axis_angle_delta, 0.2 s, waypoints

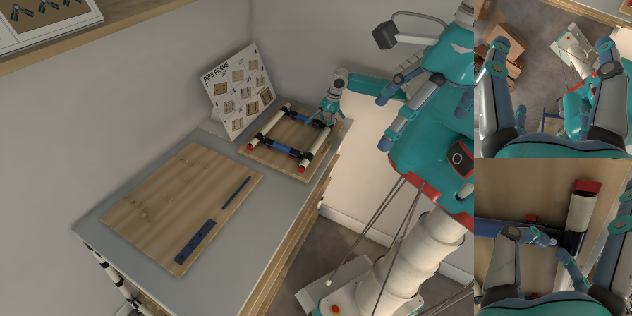R -40 -596 855, 4 -6 -100, 16 98 -5, 15, tips 0 -14 111, 96 0 109, 0 14 111, -95 0 110. L 417 -18 1390, 0 0 -100, 0 -100 0, 126, tips 0 73 123, 73 0 123, 0 -73 123, -73 0 123. Base. Camera 770 129 1616, -33 -64 -70, -89 45 0

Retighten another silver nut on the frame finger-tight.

right position: -0.1 0.0 -0.6; gripper: 1.3; thumb: 0.0 0.2 0.0; index: 0.0 0.0 0.0; middle: 0.0 -0.2 -0.1; ring: -0.1 0.0 -0.1
left position: 0.0 0.0 0.0; rotation: -0.54 -0.84 -0.02 0.2
base: 0.0 0.0 0.0
